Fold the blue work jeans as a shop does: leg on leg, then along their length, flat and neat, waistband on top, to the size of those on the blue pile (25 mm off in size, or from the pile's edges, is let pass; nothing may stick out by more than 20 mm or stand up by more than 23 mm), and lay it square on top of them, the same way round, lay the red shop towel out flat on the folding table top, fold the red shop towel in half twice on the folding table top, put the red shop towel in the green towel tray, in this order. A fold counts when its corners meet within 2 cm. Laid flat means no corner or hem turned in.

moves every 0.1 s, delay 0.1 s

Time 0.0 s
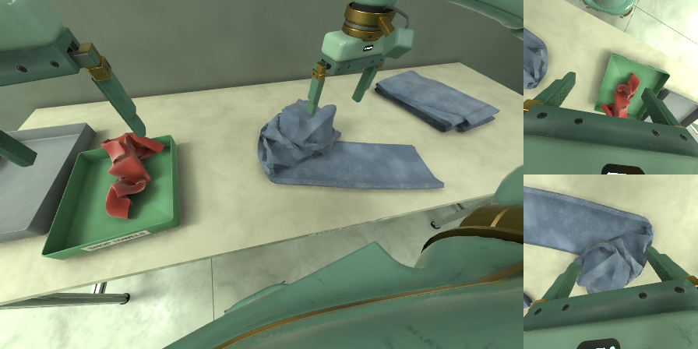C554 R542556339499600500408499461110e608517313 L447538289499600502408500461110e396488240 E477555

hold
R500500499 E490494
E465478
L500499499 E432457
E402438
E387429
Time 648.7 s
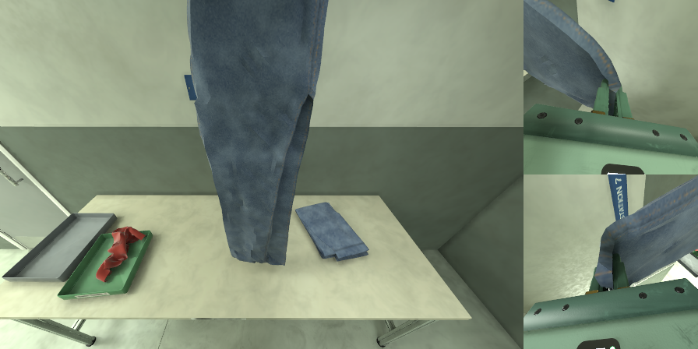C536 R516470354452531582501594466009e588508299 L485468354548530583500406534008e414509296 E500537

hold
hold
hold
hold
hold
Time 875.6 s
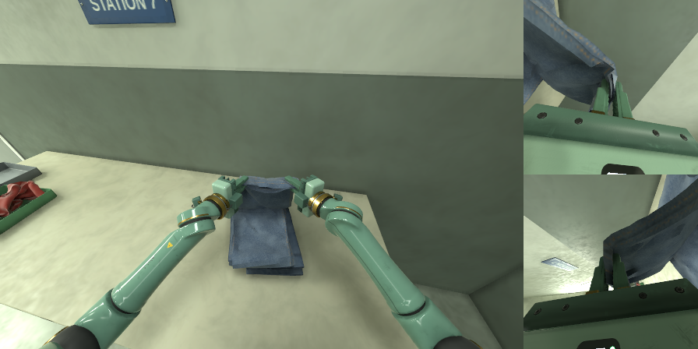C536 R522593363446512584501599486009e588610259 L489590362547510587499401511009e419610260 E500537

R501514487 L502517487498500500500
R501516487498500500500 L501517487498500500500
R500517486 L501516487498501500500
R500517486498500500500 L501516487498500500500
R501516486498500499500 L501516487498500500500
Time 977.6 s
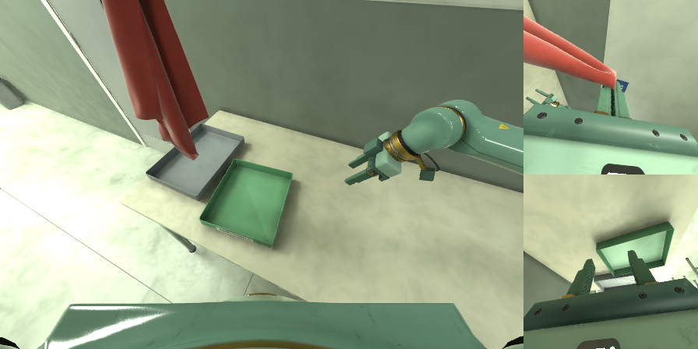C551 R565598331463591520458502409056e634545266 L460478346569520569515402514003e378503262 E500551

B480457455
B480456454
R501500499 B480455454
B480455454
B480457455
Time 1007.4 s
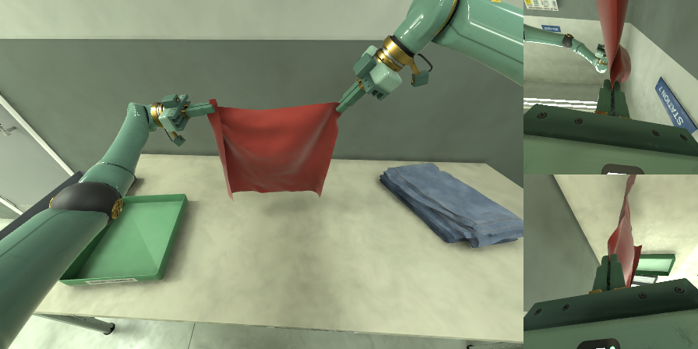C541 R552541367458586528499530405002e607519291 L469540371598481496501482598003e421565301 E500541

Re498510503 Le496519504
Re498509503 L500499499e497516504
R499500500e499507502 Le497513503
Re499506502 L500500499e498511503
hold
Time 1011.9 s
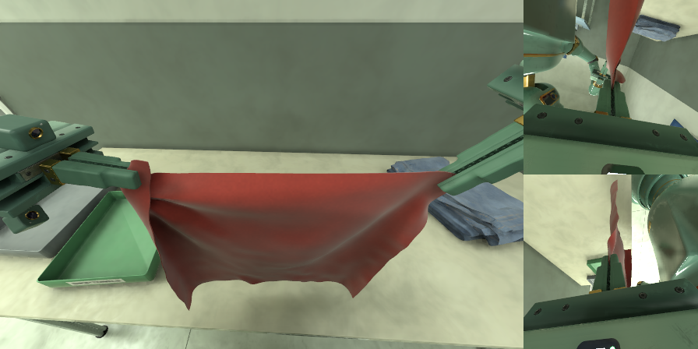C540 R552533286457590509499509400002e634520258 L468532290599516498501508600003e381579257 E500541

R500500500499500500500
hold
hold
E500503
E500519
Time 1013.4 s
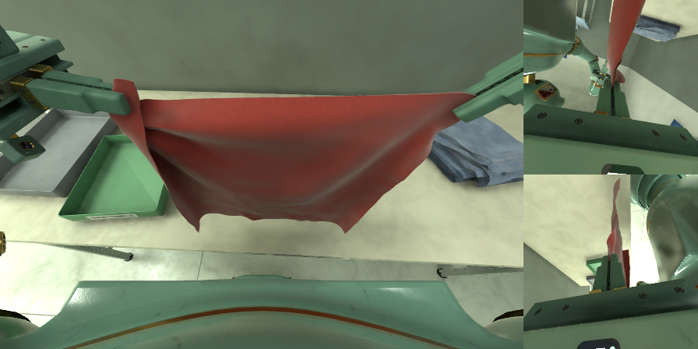C556 R552528289457590508499508400002e634515261 L468527294599516497502508600003e381574262 E500557

hold
hold
hold
hold
hold
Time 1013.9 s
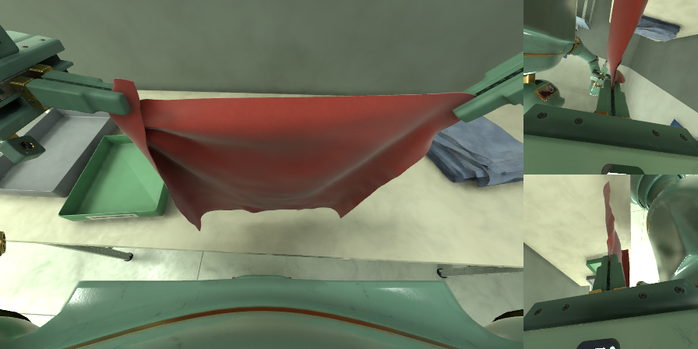C556 R552528289457590508499508400002e634515261 L468527294599516497502508600003e381574262 E500557

hold
hold
hold
hold
hold
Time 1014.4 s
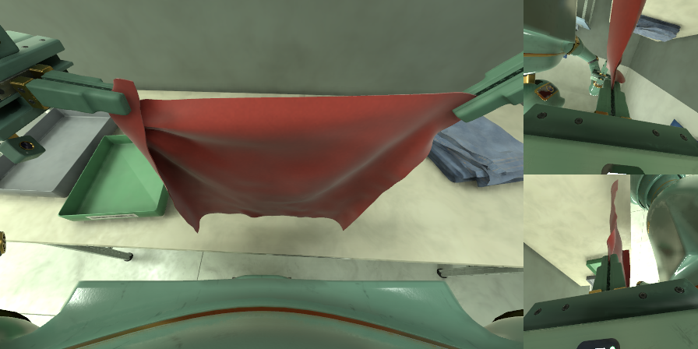C556 R552528289457590508499508400002e634515261 L468527294599516497502508600003e381574262 E500557

hold
hold
hold
hold
hold
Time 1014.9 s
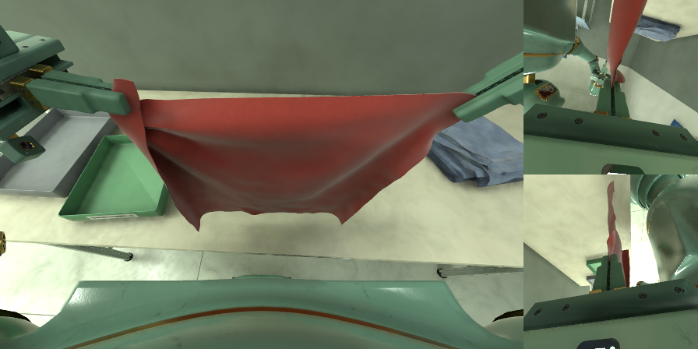C556 R552528289457590508499508400002e634515261 L468527294599516497502508600003e381574262 E500557

hold
hold
hold
hold
hold
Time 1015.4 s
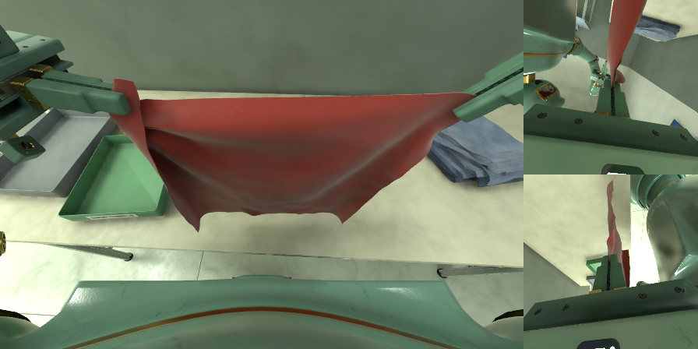C556 R552528289457590508499508400002e634515261 L468527294599516497502508600003e381574262 E500557

hold
hold
hold
hold
hold
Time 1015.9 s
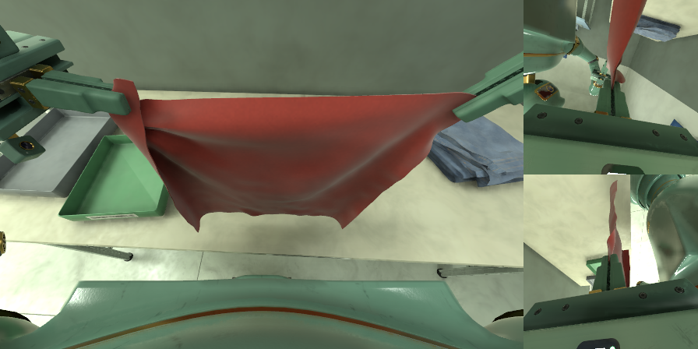C556 R552528289457590508499508400002e634515261 L468527294599516497502508600003e381574262 E500557

hold
hold
hold
hold
hold
hold
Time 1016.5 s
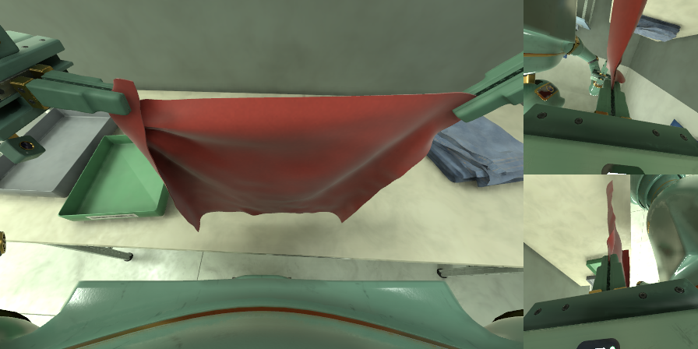C556 R552528289457590508499508400002e634515261 L468527294599516497502508600003e381574262 E500557

R500503500e499509507 L500504499e493497495
R500511501e498523516 L500512500e486498492
R500520502499500500500e497534522 L500520501e485505493
R500522501e496536522 L500522501e489511496
R500518499e496532520 L500518499e492511497
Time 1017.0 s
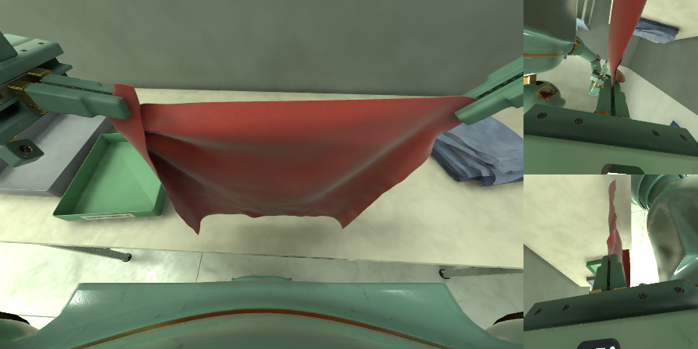C556 R552528287457590508498508400002e633522266 L468527291599516497501508600003e376570256 E500557

R500510497e497522516 L500509497
R500503497
L500500498
hold
hold
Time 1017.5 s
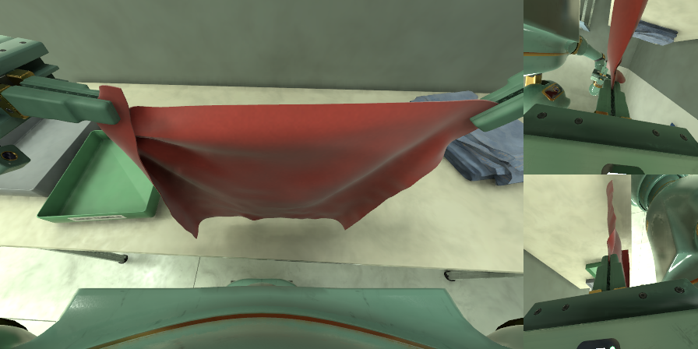C556 R552527285457590508499508400002e632522268 L468526289599516497502508600003e375567254 E500557

hold
hold
hold
hold
hold
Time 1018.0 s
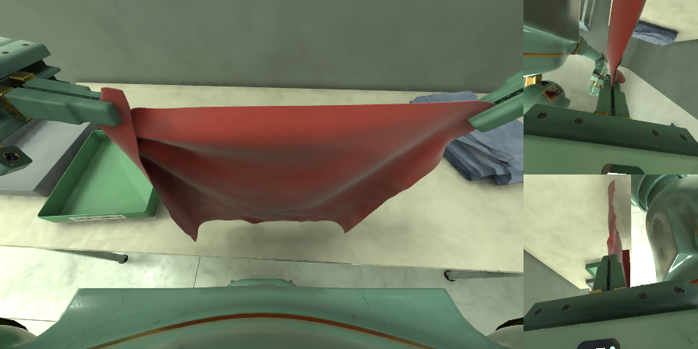C556 R552527285457590508499508400002e632522268 L468526289599516497502508600003e375567254 E500557

R499507501501500500500 L500507500
R497515502 L500514502
R498518504 L500516504498498501500
R499516508 L499515507495496502500
R501518512 L499518510492495503500
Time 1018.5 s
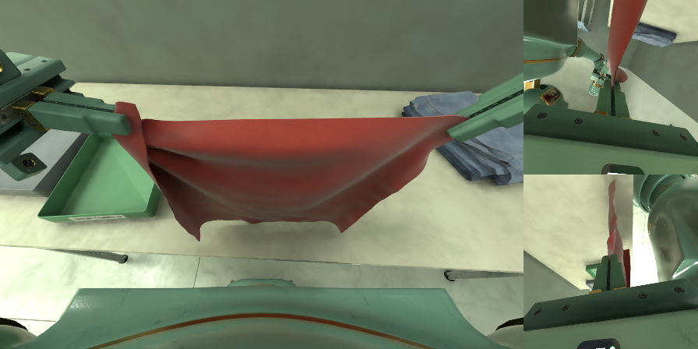C556 R551533286457590508499509400002e633525267 L468531290599516499500510599003e375570251 E500557

R501520515499500500500 L499521513489494503500
R502522518 L500521517489493503500
R501521520 L500519520490493503500
R501519521 L501518522490494503500
R500518522 L501519522490494503500
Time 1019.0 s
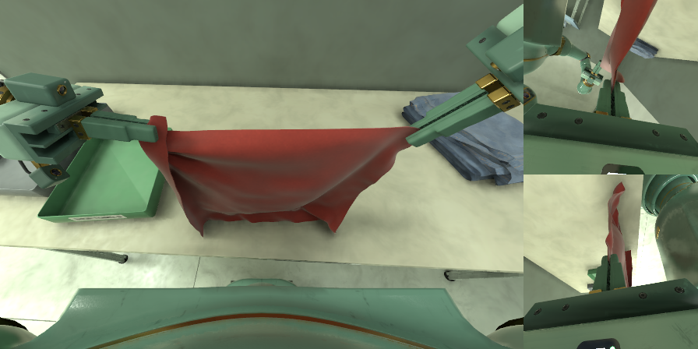C556 R552544296457590507499507400002e633531267 L468542299598521506488528595003e374570249 E500557

R499519522 L501519522491494503500
R500519521 L501520521491494503500
R501518520500500500500 L501520521491494503500
R501519520 L501519521490494503500
R501519521 L501518521490494503500
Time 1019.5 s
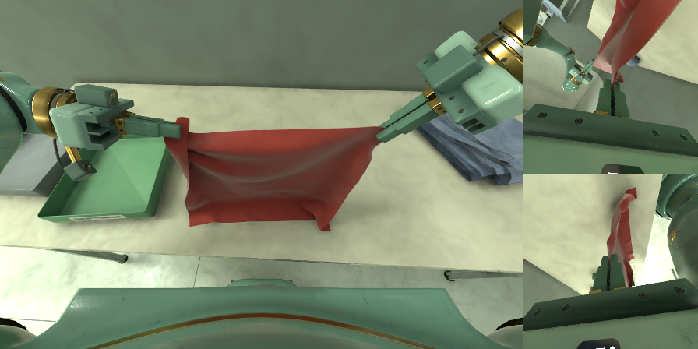C556 R552554307457590506499507400002e632535270 L468553310596527511477543587003e376570253 E500557

R501518521 L501519521490494503500
R501518521500501500500 L501520520490493503500
R501518521 L500520519490493503500
R501518521500500500500 L500520520490494503500
R501518521 L500520520491494503500
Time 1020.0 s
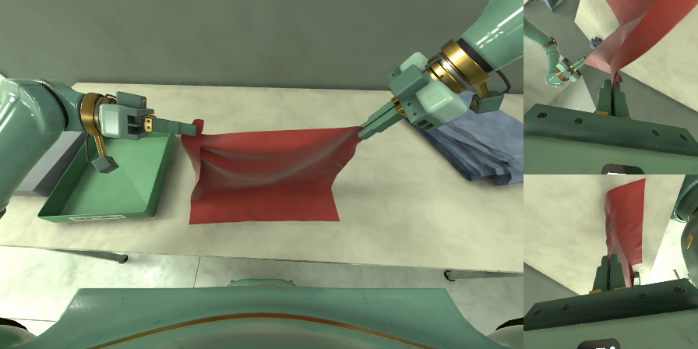C556 R552564319457590506499506400002e629539273 L468564321593535516466557575003e378571258 E500557

R500519521500500500500 L500521521491494503500
R500520520 L500521520490494503500
R500520520 L500521520490494503500
R501519521500500500500 L500521520490493503500
R500519521 L499520520490493503500
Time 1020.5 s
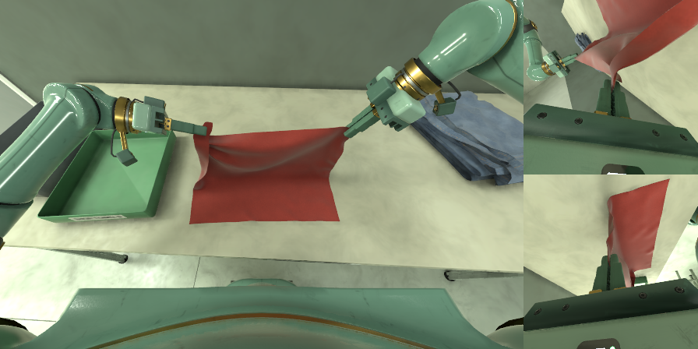C556 R552575330457590506499506400002e626544278 L468576332589542518456568559003e382573264 E500557

R500519520 L499519519490493503500
R501520519500501500500 L499519518490494503500
R502521519 L499520518490494504500
R501521519500500500500 L500520518490493504500
R501519519 L500520518490493503500
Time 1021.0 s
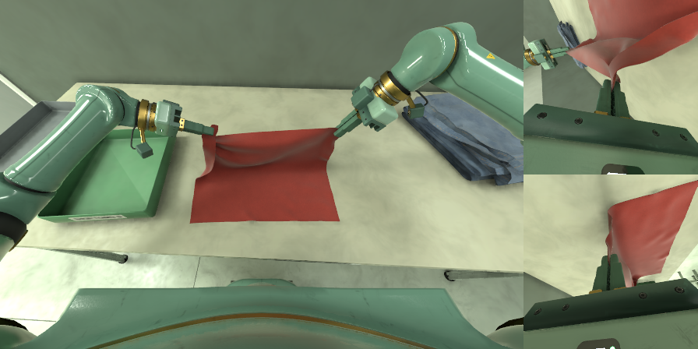C556 R553586341457590505499505400002e621548283 L467587342584551519446574540003e387574271 E500557

R502519519 L500520519489493503500
R501520520 L500520520489494503500
R501520520499501500500 L500520519490494503500
R500521520 L500521519490493503500
R500520520 L500521519490493503500
